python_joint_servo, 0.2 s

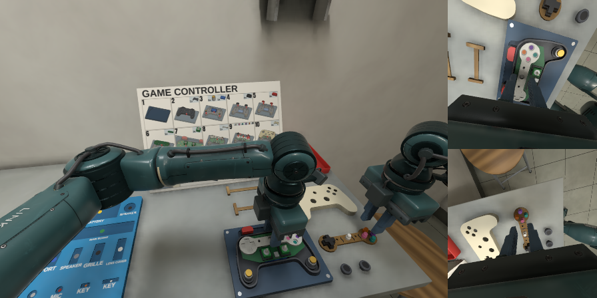R joints 71 74 -70 119 -94 94 -56, 380 -329 62, 0 0 -100, -99 -16 0, 22. L joints 79 -2 -83 92 79 -98 14, 357 -104 55, 0 -1 -100, -98 -19 0, 25. Torso joints 254. Base. Head 0 36. Camera 117 0 449, 81 0 -58, 0 -100 0
right.servo_j([1.244, 1.290, -1.230, 2.069, -1.633, 1.637, -0.973])
right.gripper.move(0.022)
left.servo_j([1.381, -0.043, -1.441, 1.606, 1.385, -1.707, 0.246])
left.gripper.move(0.025)
torso.move(0.254)
base.move(0.000, 0.000, 0.000)
head.move(-0.001, 0.620)

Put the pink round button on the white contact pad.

left.servo_j([1.386, -0.001, -1.411, 1.668, 1.388, -1.697, 0.251])
left.gripper.move(0.039)
